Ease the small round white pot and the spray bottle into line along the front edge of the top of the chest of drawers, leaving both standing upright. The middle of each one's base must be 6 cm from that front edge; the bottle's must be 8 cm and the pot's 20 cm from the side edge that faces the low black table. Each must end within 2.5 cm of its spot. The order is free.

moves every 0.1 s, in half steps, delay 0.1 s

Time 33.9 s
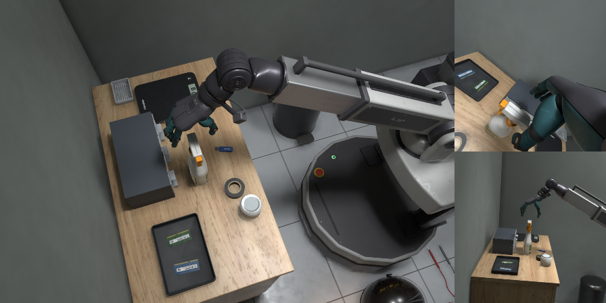C564 R477708356500600500405500468085t515497622i521597621m504598623r487598620l472597601e525669371

R500536498t500507500i500494501m500493500r500494500l500495502
R500548498t500509500i500491502m500490500r500491500l500493503
R498548500t500511500i500490501m500490500r500490500l500492503
R500540500t500510500i500491501m500489500r500490500l500493503
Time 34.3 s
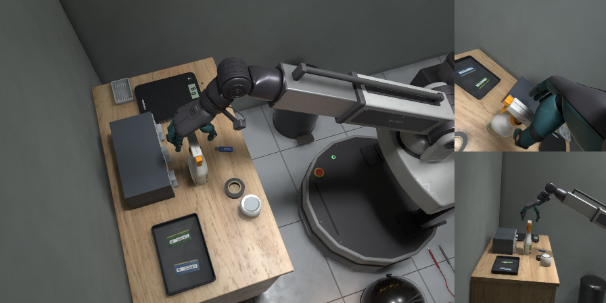C564 R477718355500600500405500468066t515507622i521588623m504587623r487588620l472589604e525677371

R500524500t500508500m500495500r500496500
R498512500i500496500m500496500r500496500l500497501
R498504500t500501500i500497500r500497500l500497501
Rt499495500i500502500m500499500r500499500l500499500
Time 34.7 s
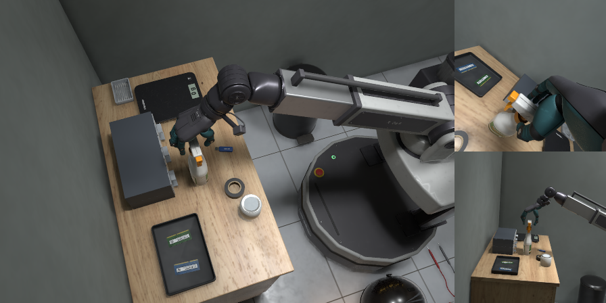C564 R477721355500600500405500468051t516515622i521581623m504581623r487582620l472584606e526680371

Rt499498500i500499500r500499500l500498500
Rt500503500i500497500m500498500r500497500l500497501
Rt500508500i500493500m500494500r500494500l500494501
Rt500510500i500491500m500491500r500491500l500492501
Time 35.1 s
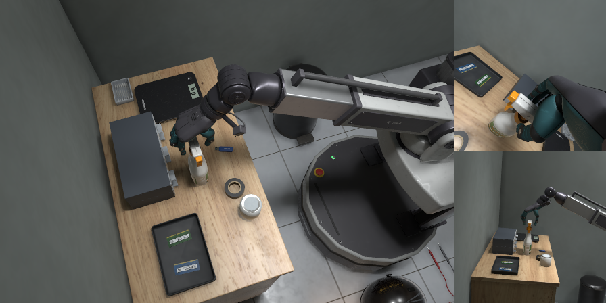C564 R477721355500600500405500468047t515516622i521578623m504578623r487578620l472580607e526680371

Rt500510500i500491500m500490500r500490500l501491501
Ri500490500m500490500r500489500l501490501
Rt500506500i500490500m500490500r500489500l500492500
Rt500507500i500492499m500495500r500494500l500492500
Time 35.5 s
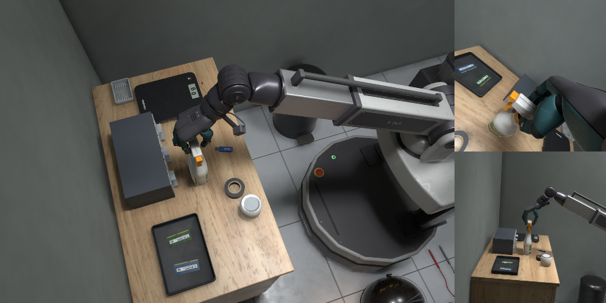C564 R477721355500600500405500468025t515525622i521566623m504565623r487565620l473568608e526680371

Rt500509500i500493499m500501500r500494499l500493500
Rt501508497m500498499r500497499l500494500
Rt502521491i499488497m500493497r501495498
Rt504533484i499481494m501489496r501493498
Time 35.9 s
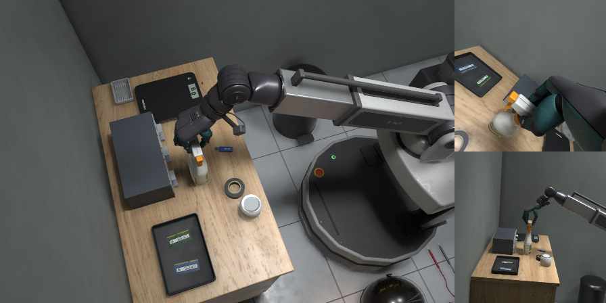C564 R477721355500600500405500468020t515528622i521563623m504563622r487562620l472560608e526680371

Rt504535482i499479493
Ri499477492m501489496l500499500
hold
Rt503534483m500489496l500499500
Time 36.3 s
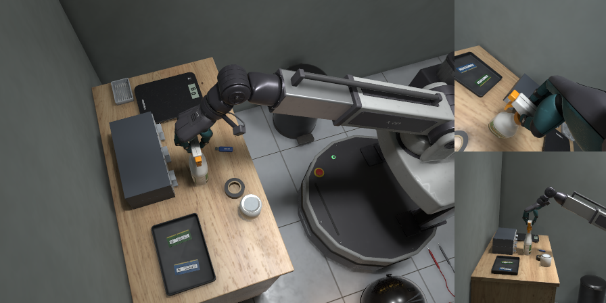C564 R477721355500600500405500468018t516530622i519563623m505562622r488561619l472559608e526680371

hold
hold
R498494500
R500486498
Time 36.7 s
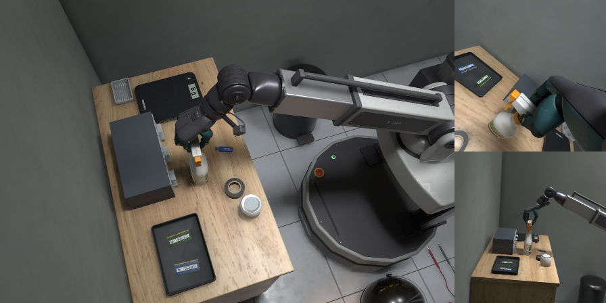C564 R477721355500600500405500468018t517530622i519563623m504562623r488560619l472558608e526679371

R503476495
R507468493
R509468491
R507478491t501534483
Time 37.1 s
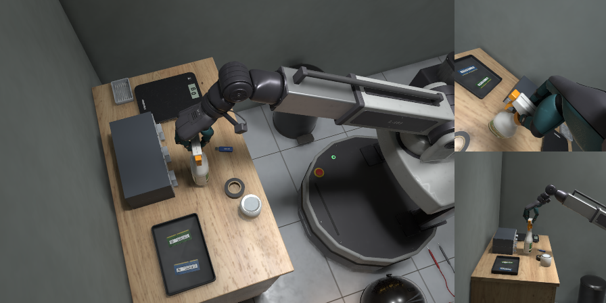C564 R478716354500600500405500468018t517529622i519563623m504561623r488560619l472558608e527675370

R503490493
hold
R500496500
hold
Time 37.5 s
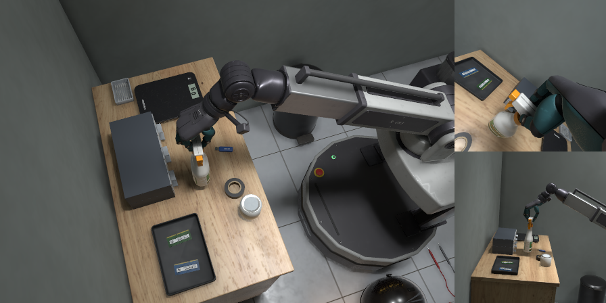C564 R479715353500600500405500468018t516529622i519563623m504561623r488560619l472558608e527674369

hold
hold
R509486491
R519474477t500534483
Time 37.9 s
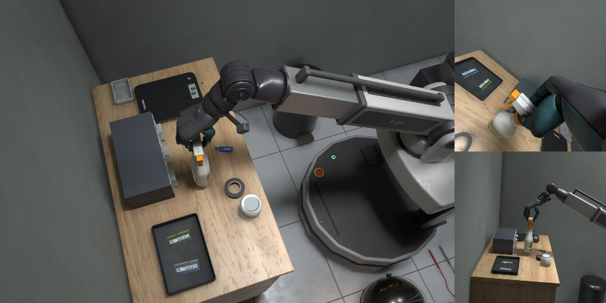C564 R480714352500600500405500468018t516529622i519563623m504561623r488560619l472558608e528674368

R534458458
R546446446
R555446435500500498500
R558454430
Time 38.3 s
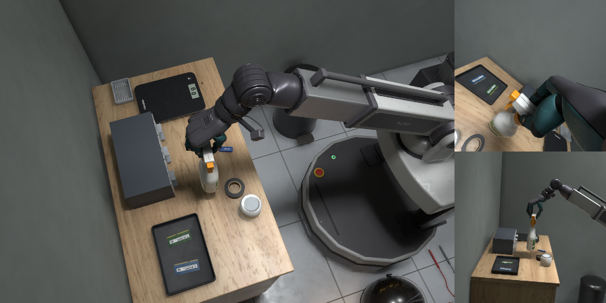C564 R489704341500600500405500469018t516529622i519563623m504562623r488560619l472558608e536666359

R561466426
R563478424
R565486421
R565494421
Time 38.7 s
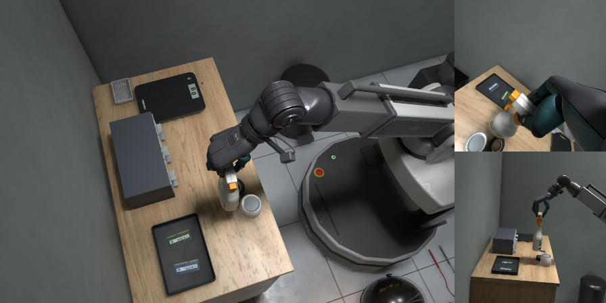C564 R503699325500600500405500469018t516529622i519563623m504562623r488560619l472558608e548662345

R565498421
R565498421
R565500423t499534483
R561508426
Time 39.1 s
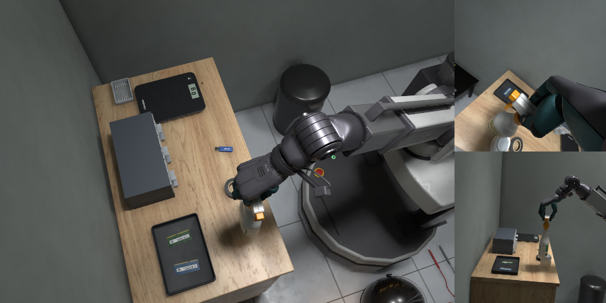C564 R517700307500600500405500469018t515529622i519563623m504562623r488560619l472558608e561663331

R548532442
R531554463
R514562484
R502558498
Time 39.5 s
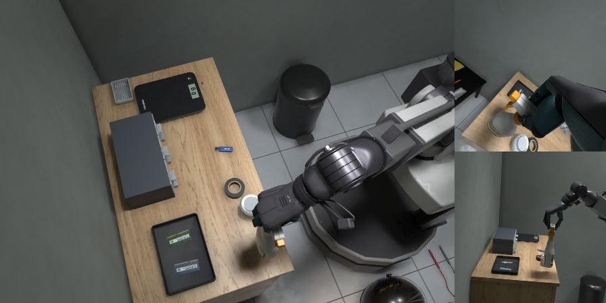C564 R525710298500600500405500469018t514530622i519563623m504562623r487561620l472558608e568672324

R498548500
R498538502
R498526502
R498514502
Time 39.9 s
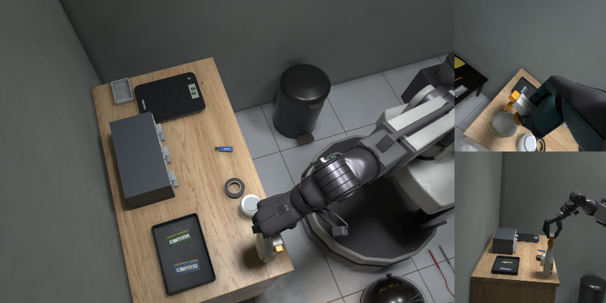C564 R525720298500600500405500468018t514529622i519563623m504562623r487561620l472558608e568680325

R498504502
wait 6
R498502502t500518494i501487497m500494498r500497499
Rt500500499i500499500m500499500r500499500
Rt500499500i500501500m500501500r500501500l500501500
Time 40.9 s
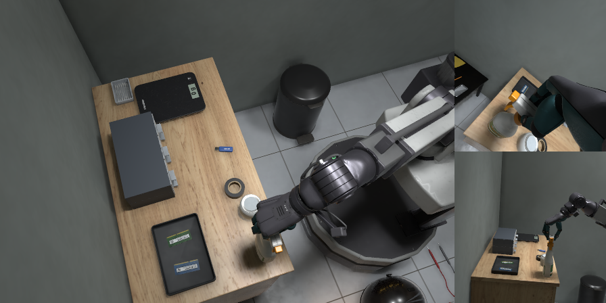C564 R525721298500600500405500468019t515528622i519562623m504562623r487561620l472558608e568681325

R496502503
Rt499501500i500502500m500502500r500502500l500502500
Rt499500500m500502500r500502500l500502500
Rt500497500i499505500m500505500r500505500l500505500
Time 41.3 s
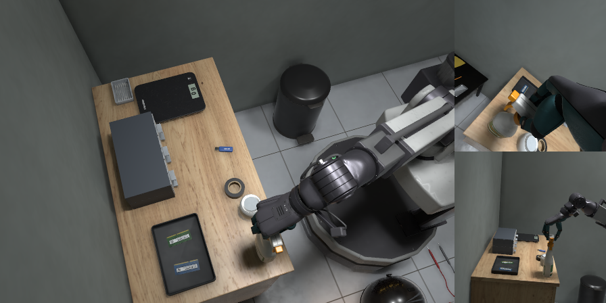C564 R525721298500600500405500468023t515526622i519565623m504564623r487563620l472560608e568681325

Rt500494499i500509500m500508500r500509500l500509500
Rt500491499i501512500m500510500r500509500l499515499
Rt500492500i502511500m500510500r500510500l501512499
Rt501493501i502509500m500509500r500511500l501512498
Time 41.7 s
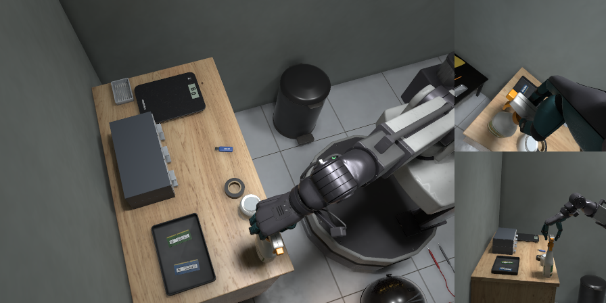C564 R525721298500600500405500468037t514521621i519573623m504572623r487571620l472570608e568681325

Ri501504500l500509498
R498494502t500497500i501503500m500504500r500505499l500507499
R498484502t500495500i500505500m500506500r500506500l500507498
R498464502t500492500i500508500m501508500r500508500l500507498
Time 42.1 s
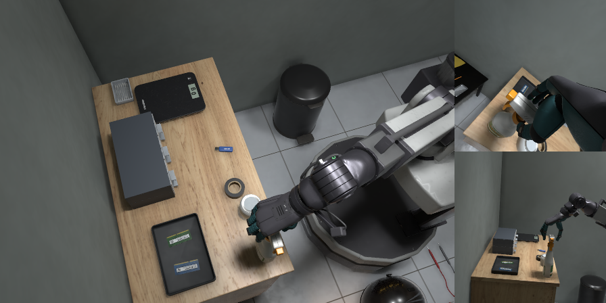C564 R525720298500600500405500468052t515514622i521582623m503581623r487582620l472583606e568681325

R500440500t500490500i500509499m501510500r500510500l500508497
R510420498t500489500i500510498m500511500r500510500l500508497
R525408494t500489500i500510498m500511500r500510500l500508497
R539412492t500489500i500510498m500511500r500508500l500508496
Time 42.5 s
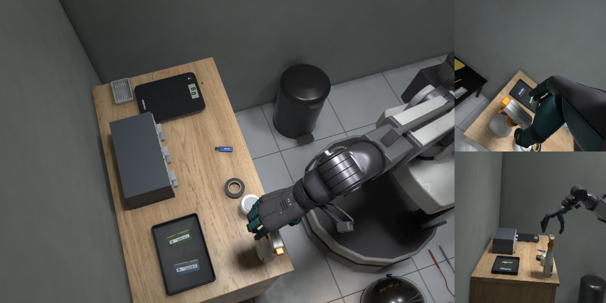C564 R527706298500600500405500469078t515501622i521594622m504595623r487595620l472594602e570666324

R551430490t500491500i500508498m500509500r500509500l499507497
R551450488
R537468492
R521484495
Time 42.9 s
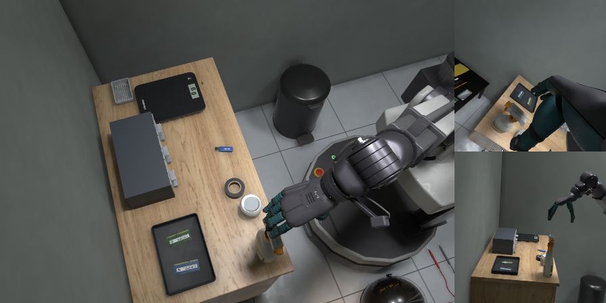C564 R537692295499600500405499469093t515491622i521603619m504605623r487605620l471601598e578656322

hold
hold
hold
hold
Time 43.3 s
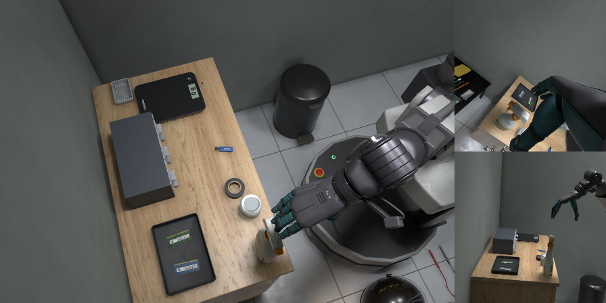C564 R539691295500600500405500469093t515490622i521604619m504605623r487605620l471602598e579656321

hold
hold
hold
hold
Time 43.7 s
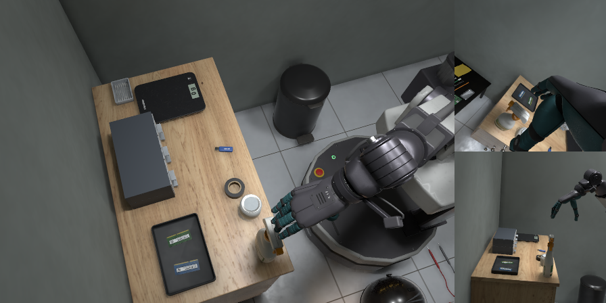C564 R539691295500600500405500469093t515490622i521604619m504605623r487605620l471602598e579656321

hold
hold
hold
hold
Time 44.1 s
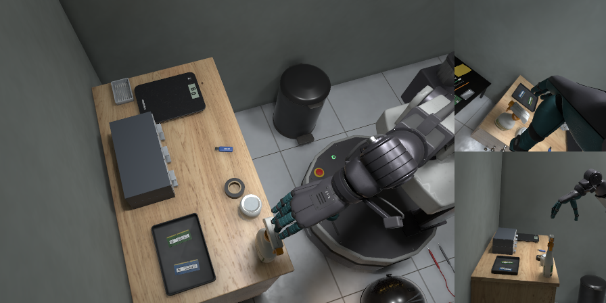C564 R539691295500600500405500469093t515490622i521604619m504605623r487605620l471602598e579656321

done
